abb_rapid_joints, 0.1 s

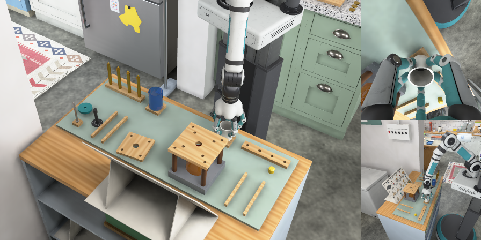R joints -41 42 119 1 19 -63, 388 284 79, -1 0 -100, -24 97 0, 49, tips 0 -31 146, 30 -10 146, 20 26 147, -19 27 147, -31 -10 146. Torso joints 878. Base. Camera 1360 1018 1333, -50 -50 -71, -72 69 2
MoveAbsJ [-40.7,41.9,119.2,0.6,19.1,-63.5], vmax, fine, tool0;
g_MoveTo 48.6;
Set_thumb [0.0,-30.9,146.5];
Set_index [29.9,-10.1,146.1];
Set_middle [19.5,26.3,146.6];
Set_ring [-19.2,27.0,147.0];
Set_little [-30.6,-9.7,146.2];
Set_torso [878.1];
Set_base [0.0,0.0,0.0];

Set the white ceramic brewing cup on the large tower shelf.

MoveAbsJ [-40.7,41.0,119.5,0.6,19.8,-63.5], vmax, fine, tool0;
g_MoveTo 33.5;
Set_thumb [0.0,-17.1,140.5];
Set_index [13.5,-3.6,138.2];
Set_middle [6.5,11.3,137.6];
Set_ring [-6.9,9.0,137.8];
Set_little [-13.5,-3.9,139.1];
Set_base [0.1,0.0,0.0];
